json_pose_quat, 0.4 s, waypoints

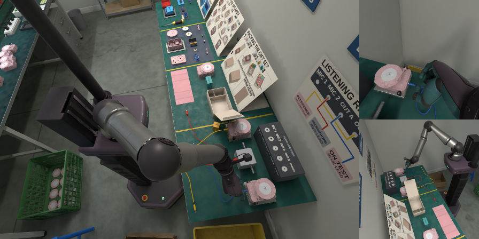R 576 -199 111, 43 7 -90, 9 -100 -3, 10, tips 17 29 107, 18 64 108, 7 43 74, -10 40 66, -21 39 60. Base. Camera 402 -338 997, -12 49 -87, 99 4 -11
{"arm": {"position": [0.576, -0.199, 0.111], "rotation": [0.027, -0.974, -0.039, -0.223], "gripper": 0.010, "thumb": [0.017, 0.029, 0.107], "index": [0.018, 0.064, 0.108], "middle": [0.007, 0.043, 0.074], "ring": [-0.010, 0.040, 0.066], "little": [-0.021, 0.039, 0.060]}, "base": [0.000, 0.000, 0.000]}

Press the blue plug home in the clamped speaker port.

{"arm": {"position": [0.586, -0.208, 0.090], "rotation": [0.012, -0.973, -0.042, -0.225], "index": [0.017, 0.064, 0.108], "ring": [-0.010, 0.040, 0.065]}}
